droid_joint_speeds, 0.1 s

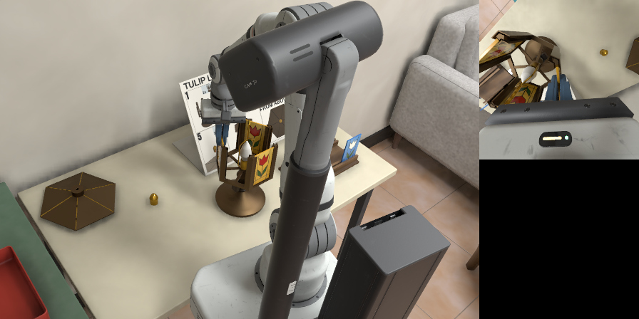R joints 2 10 125 0 45 17, 456 -15 978, 0 0 -100, 33 94 0, 4. Torso joints 479. Base. Camera -428 477 1826, 63 -40 -67, -47 -88 8

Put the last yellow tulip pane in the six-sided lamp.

[0.01, 0.09, 0.01, 0.00, -0.09, -0.01, 0.97, 0.000, 0.000, 0.000, 0.00]
